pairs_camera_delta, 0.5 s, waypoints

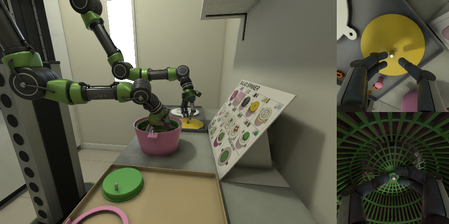R -38 129 657, -1 96 29, -86 15 -49, 11, tips 0 -14 128, 12 12 130, -12 16 131. L 111 20 869, -1 95 32, 44 29 -85, 23, tips 0 21 146, 12 -19 146, -12 -19 146. Base. Camera 336, -1 -96 -29

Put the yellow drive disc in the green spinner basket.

R: position x=+3 y=+1 z=+1 grip=-11 thumb thumb_x=+0 thumb_y=+5 thumb_z=-2 index index_x=+0 index_y=-2 index_z=-1 middle middle_x=+0 middle_y=-7 middle_z=-3 | L: position x=+0 y=+0 z=+0 thumb thumb_x=+0 thumb_y=-1 thumb_z=-1 index index_x=+0 index_y=+1 index_z=+0 middle middle_x=+0 middle_y=+1 middle_z=+0 | base forward=+0 left=+0 turn_left=+0.0
